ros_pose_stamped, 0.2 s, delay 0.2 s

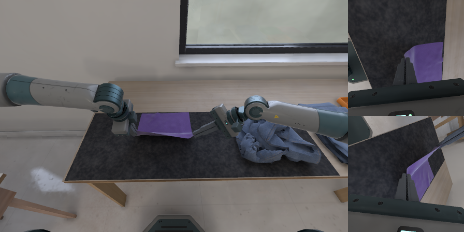R 499 -101 110, 7 70 -71, 60 54 59, 2. L 504 178 115, 21 -4 -98, 98 2 21, 2. Base. Head 0 49. Camera 133 0 652, 66 0 -75, 0 -100 0
right_pose: {position: {x: 0.4992, y: -0.1012, z: 0.1104}, orientation: {x: -0.304, y: -0.874, z: -0.369, w: 0.090}}
right_gripper: {position: 0.0018}
left_pose: {position: {x: 0.5037, y: 0.1781, z: 0.1150}, orientation: {x: 0.698, y: 0.708, z: 0.062, w: 0.090}}
left_gripper: {position: 0.0019}
base: {forward: 0.0000, left: 0.0000, turn_left: 0.000}
head: {pan: 0.000, tilt: 0.851}

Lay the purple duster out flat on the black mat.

right_pose: {position: {x: 0.4567, y: -0.1015, z: 0.0734}, orientation: {x: -0.264, y: -0.898, z: -0.350, w: 0.023}}
right_gripper: {position: 0.0000}
left_pose: {position: {x: 0.4661, y: 0.1778, z: 0.0771}, orientation: {x: 0.697, y: 0.706, z: 0.077, w: 0.104}}
left_gripper: {position: 0.0005}
base: {forward: 0.0000, left: 0.0001, turn_left: 0.000}
